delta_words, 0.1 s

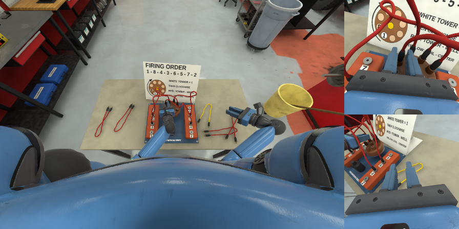R 349 610 338, -61 45 65, 73 0 68, 23. L -46 700 444, -12 34 93, 99 0 13, 23. Base. Head 0 63. Camera 832, 0 89 45, 100 0 0

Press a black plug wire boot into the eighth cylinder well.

R right 0 L right 3 up 11 near 24 tipaway 0 B500500500
